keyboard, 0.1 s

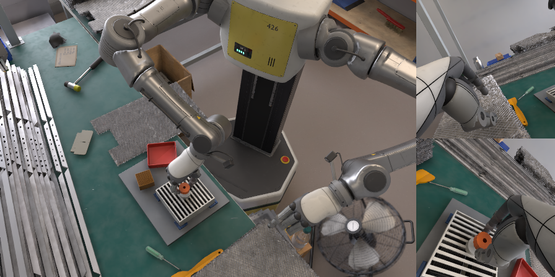R -50 938 478, 0 100 0, -87 0 -49, 16, tips 15 28 134, 17 71 135, 7 49 67, -11 46 60. L 196 807 324, -52 85 -7, 70 47 54, 22, tips 14 -24 134, 17 -78 136, 7 -47 80, -11 -43 71. Base. Camera 1026, 2 82 58, 100 -2 0

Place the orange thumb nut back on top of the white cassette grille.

R> f1 x15
